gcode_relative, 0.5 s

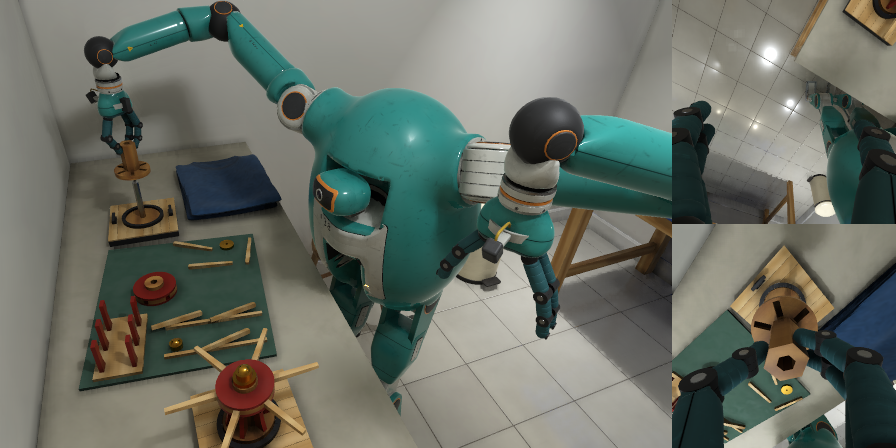R 286 -630 248, -2 -1 -100, -94 -35 2, 25, tips 0 -22 145, 12 17 146, -12 24 147. L 271 368 367, 0 0 -100, 0 -100 0, 126, tips 0 75 145, 12 -74 147, -12 -74 147. Base. Camera 769 502 792, -63 -53 -57, -66 75 4

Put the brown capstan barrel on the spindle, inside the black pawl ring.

T1 G91 G1 X0.4 Y-1.0 Z-24.7 A0.6 B0.0 C-1.0 S10.1
